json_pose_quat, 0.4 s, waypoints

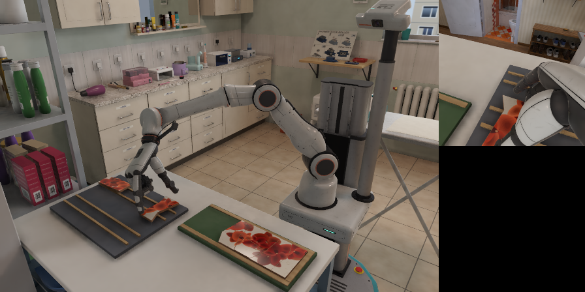R 599 -361 64, 2 47 -88, 100 -5 0, 91, tips 21 -11 176, 21 141 178, 9 62 105, -14 58 94, -30 55 84. Base. Camera 1244 387 686, -73 -55 -41, -59 81 -2
{"arm": {"position": [0.599, -0.361, 0.064], "rotation": [0.169, -0.704, -0.666, -0.177], "gripper": 0.091, "thumb": [0.021, -0.011, 0.176], "index": [0.021, 0.141, 0.178], "middle": [0.009, 0.062, 0.105], "ring": [-0.014, 0.058, 0.094], "little": [-0.030, 0.055, 0.084]}, "base": [0.000, 0.000, 0.000]}

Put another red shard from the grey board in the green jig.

{"arm": {"position": [0.597, -0.360, 0.082], "rotation": [0.134, -0.820, -0.513, -0.216], "gripper": 0.073, "thumb": [0.021, 0.000, 0.176], "index": [0.022, 0.126, 0.178], "middle": [0.009, 0.062, 0.104], "little": [-0.030, 0.056, 0.084]}}
